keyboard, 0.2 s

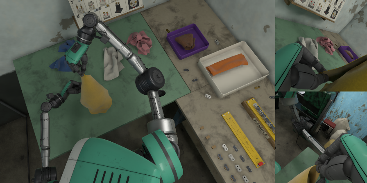R -234 788 417, 3 96 -29, -72 -18 -67, 0, tips 11 43 124, 18 50 125, 6 45 63, -10 43 56, -22 41 51. L -276 1039 464, 96 27 10, 11 -1 -99, 0, tips 15 -38 125, 17 -52 126, 6 -45 63, -10 -42 56, -22 -42 51. Base. Camera 2042, 0 92 39, 100 0 0

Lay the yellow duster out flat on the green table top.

L> a1
